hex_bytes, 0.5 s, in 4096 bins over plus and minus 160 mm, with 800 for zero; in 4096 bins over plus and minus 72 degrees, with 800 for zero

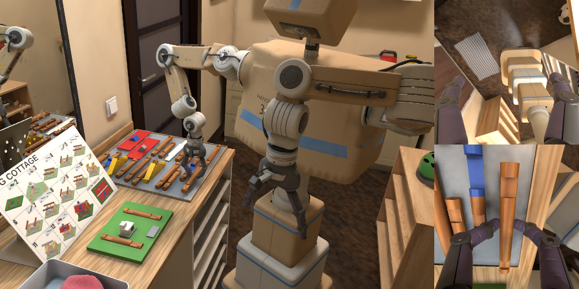R -68 803 1220, 0 100 0, 95 0 -33, 16, tips 0 -16 146, 0 16 146. L 137 503 605, 0 100 0, -72 0 69, 126, tips 0 75 146, 0 -74 147. Base. Camera 841, 1 48 88, 100 -3 0

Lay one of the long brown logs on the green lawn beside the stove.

7FD7FD77E800800800FD1800800800800800800800800800800800800000800800800800800800800800800
